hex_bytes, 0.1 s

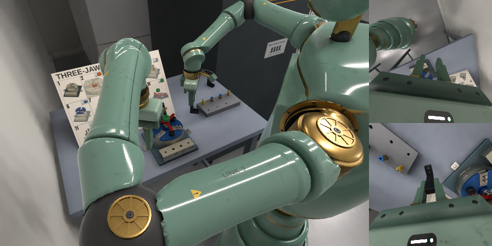R 31 583 793, 0 100 0, -19 0 -98, 19. L -104 408 385, 1 100 -1, -98 1 17, 28. Base. Camera 685, 0 67 75, 100 0 0

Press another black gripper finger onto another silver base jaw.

7EF81D7CD800800800FF2800800800800800800BDE800800800
